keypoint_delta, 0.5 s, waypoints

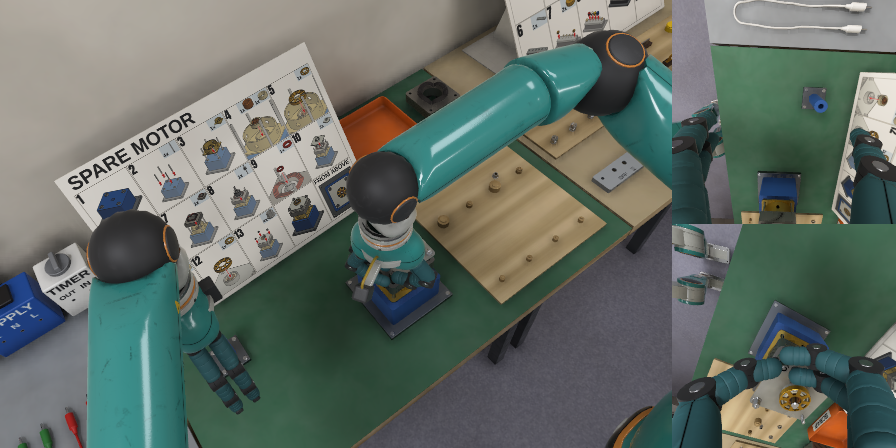R 5 649 346, 2 99 10, -92 -2 39, 1, tips 0 -10 129, 12 5 129, -12 11 132. L -217 606 237, 0 100 0, -57 0 82, 126, tips 0 76 146, 12 -74 147, -12 -74 147. Base. Camera 778, -9 82 56, 99 11 0

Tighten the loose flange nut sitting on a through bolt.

R507501500500497529498503474t500497500i500506501m500501499 L500501500503500495498499503t500500500i500500500m500500500
